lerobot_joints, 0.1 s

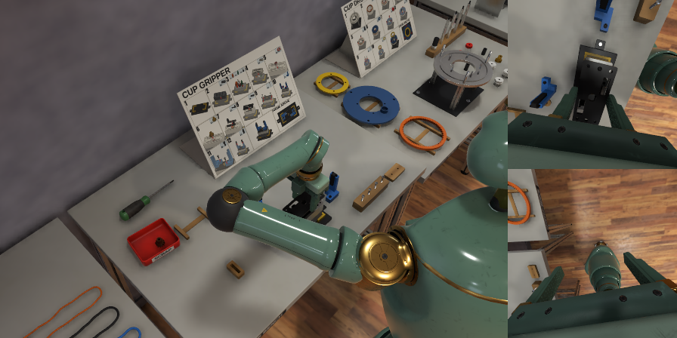R joints 143 84 -113 131 -119 129 -128, 330 -360 233, 0 0 -100, -77 -64 0, 110. L joints 117 61 -112 125 -114 96 -27, 399 263 124, -1 0 -100, -86 -50 1, 53. Torso joints 305. Base. Camera -325 598 1184, 62 -17 -76, -26 -97 0
{"right_j1.pos": 143.1, "right_j2.pos": 83.9, "right_j3.pos": -113.1, "right_j4.pos": 131.0, "right_j5.pos": -118.8, "right_j6.pos": 129.4, "right_j7.pos": -128.4, "right_grip.pos": 100, "left_j1.pos": 117.5, "left_j2.pos": 61.1, "left_j3.pos": -112.5, "left_j4.pos": 125.4, "left_j5.pos": -114.4, "left_j6.pos": 96.1, "left_j7.pos": -26.8, "left_grip.pos": 48, "t1.pos": 304.6, "forward.pos": 0.0, "left.pos": 0.0, "turn_left.pos": 0.0}

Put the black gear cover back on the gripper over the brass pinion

{"right_j1.pos": 143.1, "right_j2.pos": 83.9, "right_j3.pos": -113.1, "right_j4.pos": 131.1, "right_j5.pos": -118.8, "right_j6.pos": 129.4, "right_j7.pos": -128.4, "right_grip.pos": 100, "left_j1.pos": 116.4, "left_j2.pos": 60.9, "left_j3.pos": -112.7, "left_j4.pos": 125.5, "left_j5.pos": -115.0, "left_j6.pos": 95.1, "left_j7.pos": -26.0, "left_grip.pos": 39, "t1.pos": 304.6, "forward.pos": -0.1, "left.pos": 0.0, "turn_left.pos": 0.0}
